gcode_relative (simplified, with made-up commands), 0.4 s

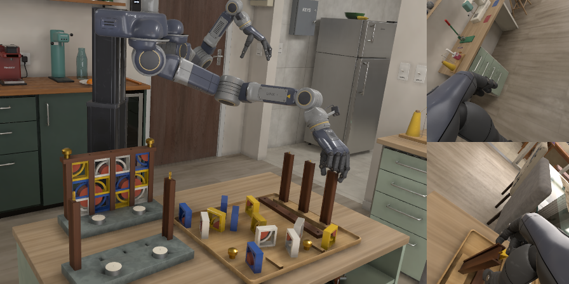R 681 -352 179, 1 0 -100, 66 -75 0, 29, tips 15 16 124, 15 77 125, 6 43 74, -10 41 65, -22 39 59. L 430 384 444, 0 0 -100, -100 0 0, 96, tips 15 12 123, 21 -106 124, 4 -106 125, -13 -107 122, -28 -104 102. Base. Camera 402 -1561 604, -6 96 -28, 99 9 7

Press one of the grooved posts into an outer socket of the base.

T1 G91 G1 X0.0 Y0.0 Z0.0 A0.0 B0.0 C0.0 S18.6
T1 M100 (thumb) 0.1 6.4 0.0
T1 M100 (index) 0.1 -6.7 0.0
